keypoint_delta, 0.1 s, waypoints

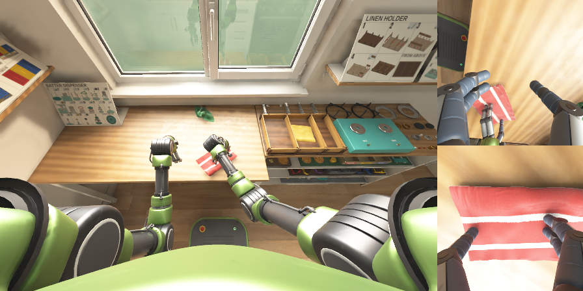R 20 848 447, 0 100 -1, -71 -1 -70, 110, tips 0 -64 145, 12 63 147, -12 63 147. L -239 738 404, 7 99 10, -29 -7 95, 67, tips 0 42 145, 12 -42 146, -12 -42 146. Base. Head 0 58. Camera 1646, 0 85 53, 100 0 0

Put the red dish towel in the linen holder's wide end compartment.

R495502501483499521517499480t500500500i500500500m500500500 L499501501504500494501498502t500500500i500499501m500500500 B500500500 E501500
